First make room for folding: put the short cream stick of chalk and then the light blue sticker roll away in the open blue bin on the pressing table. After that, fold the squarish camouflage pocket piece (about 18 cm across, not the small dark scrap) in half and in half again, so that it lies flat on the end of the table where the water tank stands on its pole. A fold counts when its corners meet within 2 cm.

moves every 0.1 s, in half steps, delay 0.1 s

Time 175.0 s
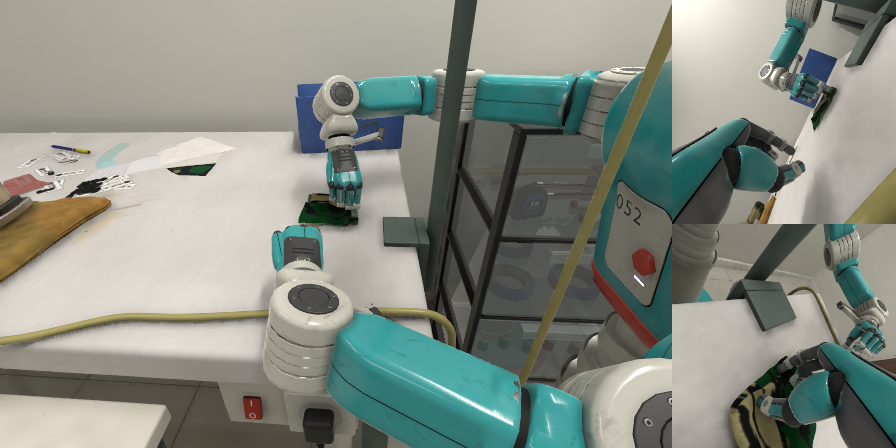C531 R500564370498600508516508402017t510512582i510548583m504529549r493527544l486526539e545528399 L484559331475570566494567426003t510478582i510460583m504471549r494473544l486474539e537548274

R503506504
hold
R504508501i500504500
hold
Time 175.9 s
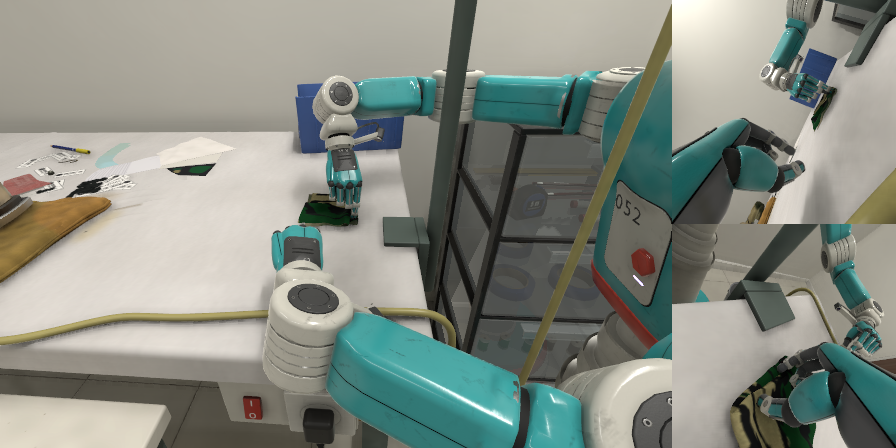C531 R499564370499600503516503401017t510512582i510549583m504529549r493527544l486526539e545529399 L484559331475570566494567426003t510478582i510460583m504471549r494473544l486474539e537548273

R504502501498500498500
hold
hold
hold
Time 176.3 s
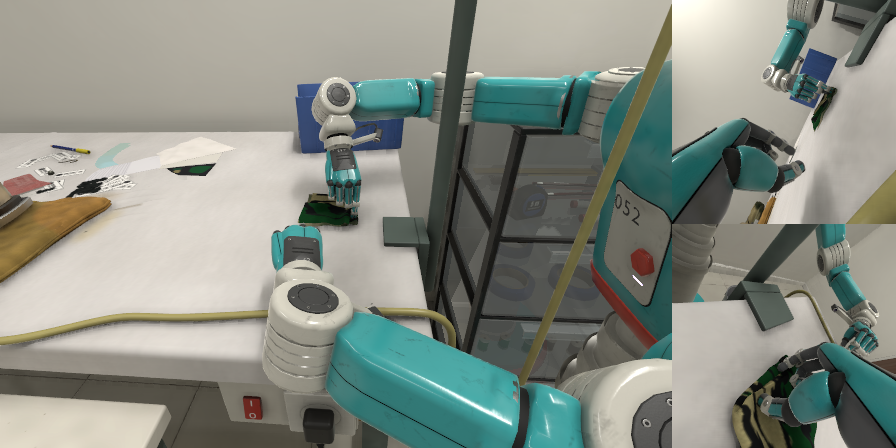C531 R500564370500600502516502401017t510512582i510550583m504529549r493527544l486526539e545529399 L484559331475570566494567426003t510478582i510460583m504471549r494473544l486474539e537548273

R504504499
R504506499498502500500t500498500i500505500
R504504501496504501500t500497500
R505504503498506500500t500494500i500508500
R505504505498506500500
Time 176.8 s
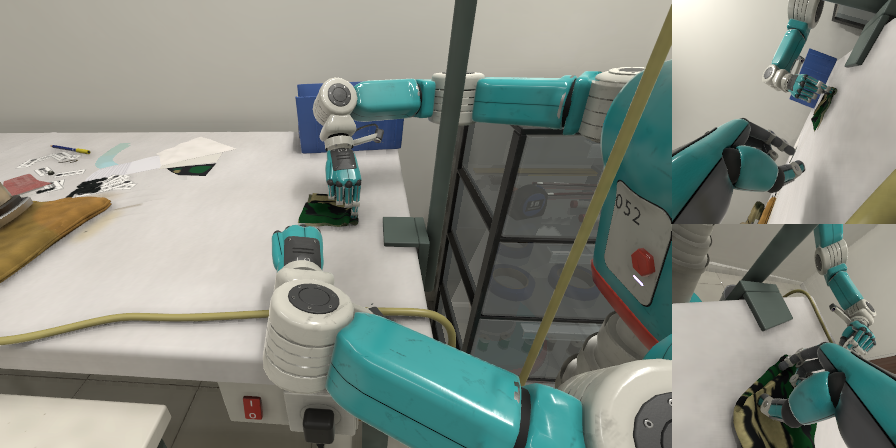C531 R499564371500600500514500401019t510512582i510554583m504529549r493527544l486526539e545530400 L484559331475570566494567426003t510478582i510460583m504471549r494473544l486474539e537548273

R505504505498508500500t500490501i500507500
R505504507498508498500t500489501
R505504507498508498500t501489500i500499500
R505506505t501489500
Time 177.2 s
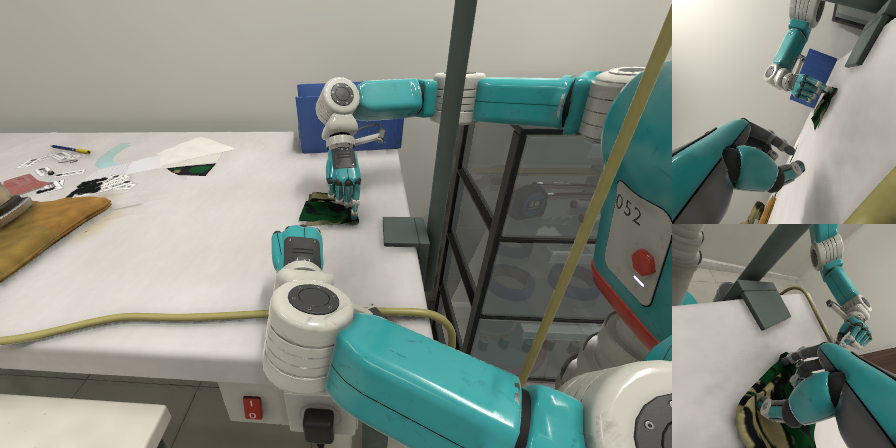C531 R500564371500600499508499400025t509509582i510559583m504529549r493527544l486526539e546530401 L484559331475570566494567426003t510478582i510460583m504471549r494473544l486474539e537548273

Rt502489499i500496500
Rt502489500
hold
Rt503490500
hold
Rt503491499
hold
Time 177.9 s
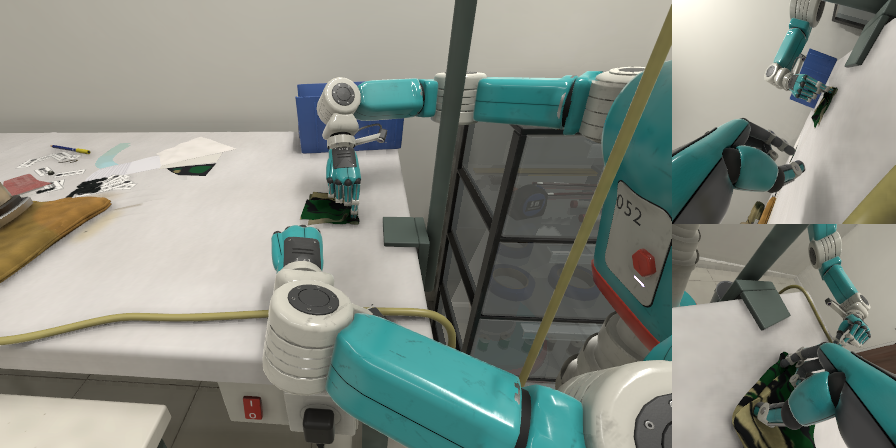C531 R500564371500600499508499400027t509505582i510556583m504529549r493527544l486526539e547530401 L484559331475570566494567426003t510478582i510460583m504471549r494473544l486474539e537548274

hold
Rt502497500i500497500
Rt501505501i500494500m500500499r500500498l500500499
Rt500506501i500494500m500500498l500500498
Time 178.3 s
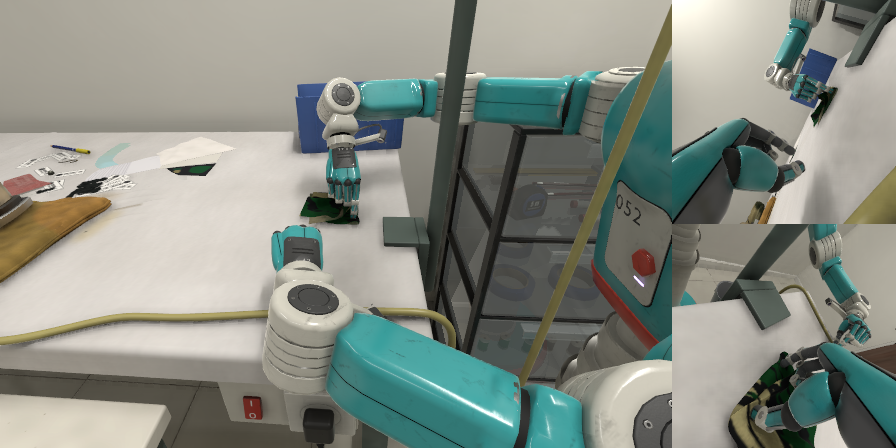C531 R500564372500600499508499400029t510503582i510555583m504529549r493527544l486526539e547530401 L484559331475570566494567426003t510478582i510460583m504471549r494473544l486474539e537548274

Rt500507500i500495500
R504506501t501506500m500500498r500500498l500500498
Ri500499500
hold
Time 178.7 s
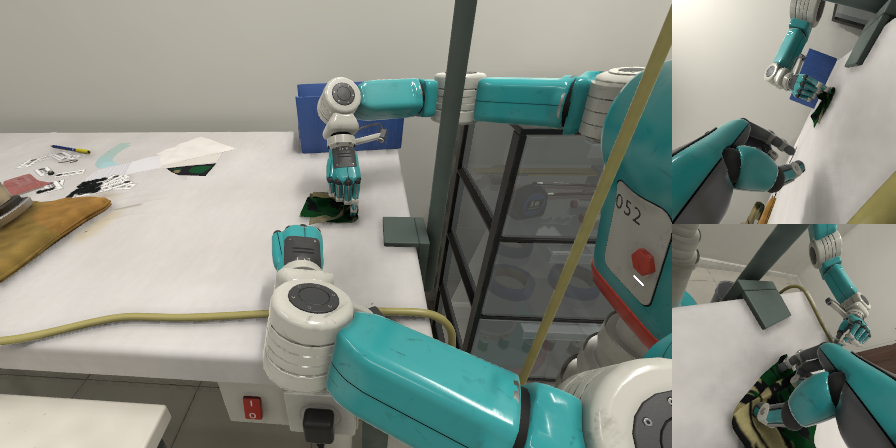C531 R500564372500600500508499400024t509505582i510549583m504529547r494526541l486526537e547530401 L484559331475570566494567426003t510478582i510460583m504471549r494473544l486474539e537548274

Rl500500501
Rt501504500m500500501r500500501
R504506497508500501500
R505506495522500501500
R505506495531500502500m500500501r500500501
